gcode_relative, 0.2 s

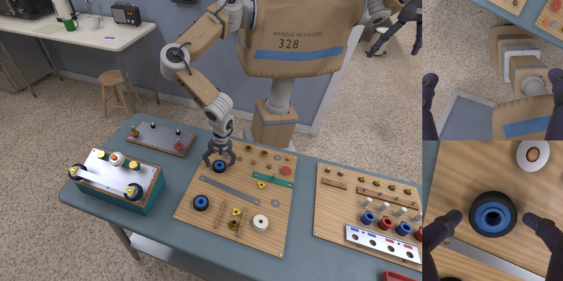R 328 -347 914, 0 0 -100, 9 100 0, 71, tips 0 -44 146, 0 44 146. L 282 201 1341, 0 0 -100, 0 -100 0, 126, tips 0 75 146, 0 -74 147. Base. Camera 915 -449 1653, -70 8 -71, 11 99 0

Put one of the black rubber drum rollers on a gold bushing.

T1 G91 G1 X0.2 Y0.3 Z-5.8 A0.0 B0.0 C0.0 S72.1
